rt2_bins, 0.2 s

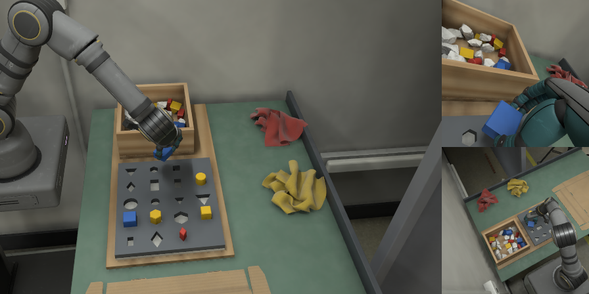R 447 -2 107, -21 12 -97, 64 76 -4, 34, tips 12 15 104, 18 61 105, 3 62 106. Base. Camera 421 -851 897, 15 72 -67, 99 -16 5

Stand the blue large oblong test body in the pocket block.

0 128 119 112 126 130 120 193 128 128 128 128 128 128 128 128 128 128 128 128
